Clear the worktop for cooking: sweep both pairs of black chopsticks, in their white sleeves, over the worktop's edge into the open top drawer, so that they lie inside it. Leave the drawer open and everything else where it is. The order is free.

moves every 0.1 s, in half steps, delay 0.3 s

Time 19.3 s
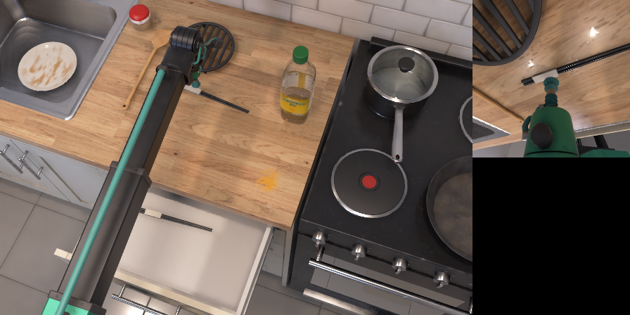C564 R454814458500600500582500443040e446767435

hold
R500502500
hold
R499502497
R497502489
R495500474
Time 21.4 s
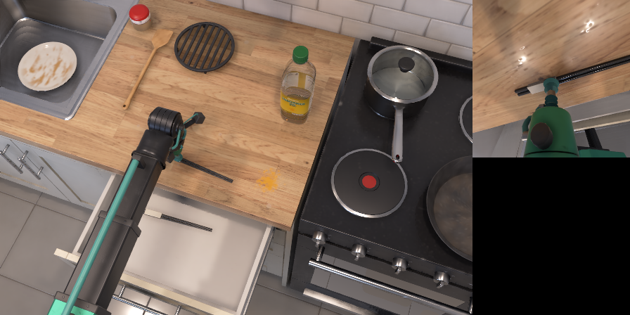C564 R441818401500600500584500445040e433770377

R483502455
R484502457
R485500460
R486496461
R487492464
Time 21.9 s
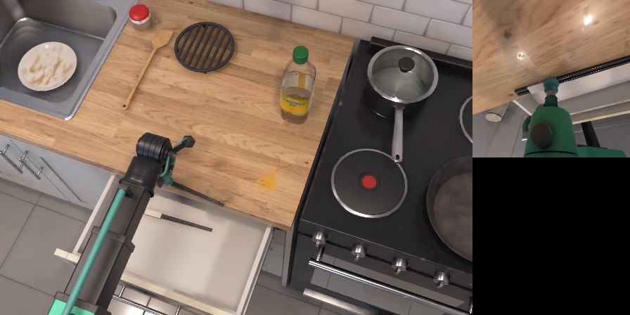C564 R436818386500600500584500446040e428770362

R491486473
R493482484
R497486493
hold
hold
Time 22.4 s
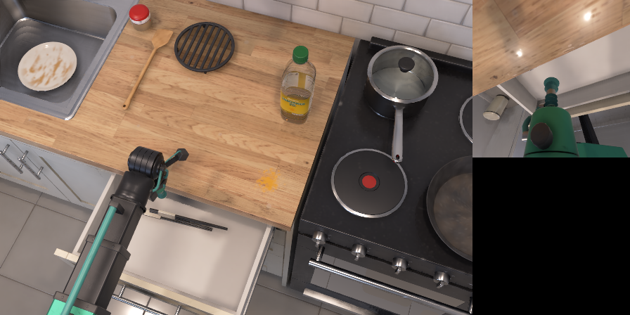C564 R433816378500600500584500446040e425768354

hold
hold
hold
R499490497
R497478493
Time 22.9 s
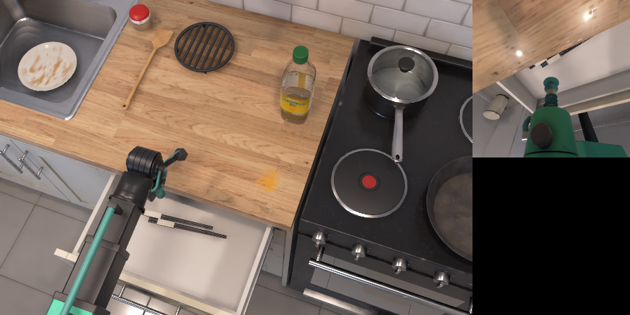C564 R433815378500600500584500446040e425767354

R495460485
R491442476
R486428461
R481426451
R480436448
R483450455
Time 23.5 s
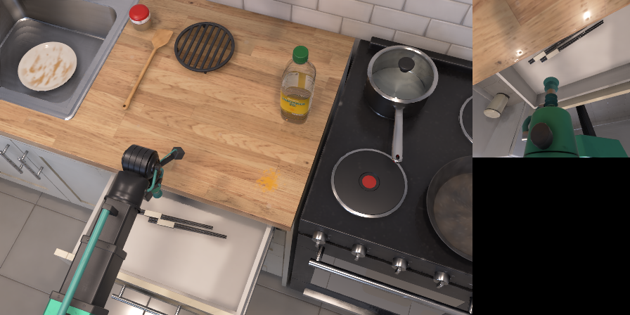C564 R432805374500600500584500446040e423757349

R489464465
R492478479
R497492489
R499498497
hold
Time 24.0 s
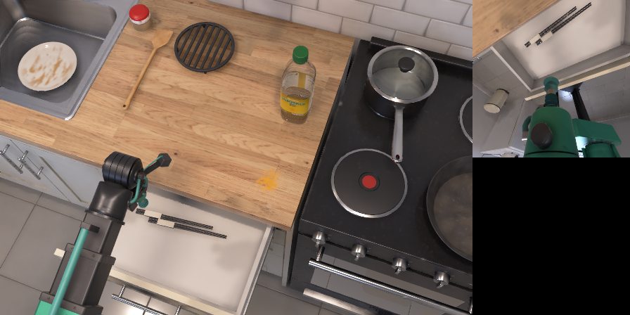C564 R428791362500600500584500446040e420747338

hold
hold
hold
hold
hold
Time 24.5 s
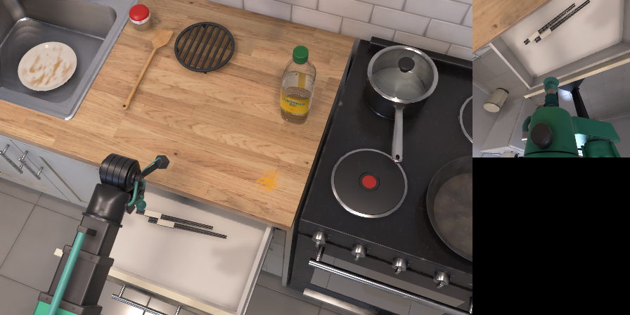C564 R427790362500600500584500446040e420747338

hold
hold
hold
hold
hold
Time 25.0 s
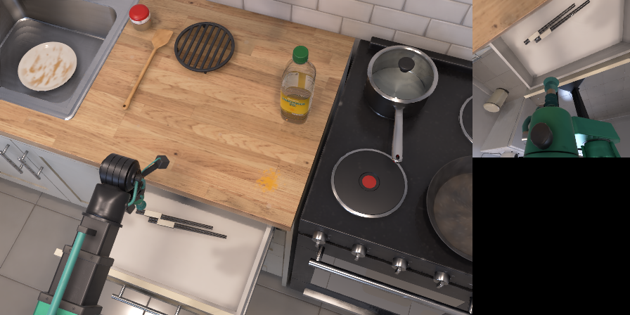C564 R427790362500600500584500446040e420747338

done
